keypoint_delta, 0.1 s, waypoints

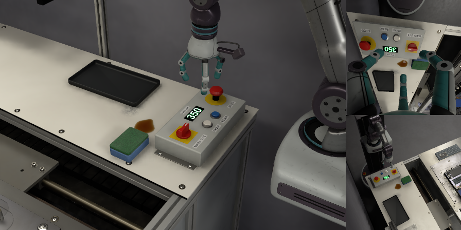R 76 631 972, 0 100 0, -82 0 -57, 73, tips 0 -47 123, 35 20 123, -35 20 123. Camera 836, 1 60 80, 100 -1 0

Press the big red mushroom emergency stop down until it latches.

R525528572485500471512499527t500510500i486492500m514492500
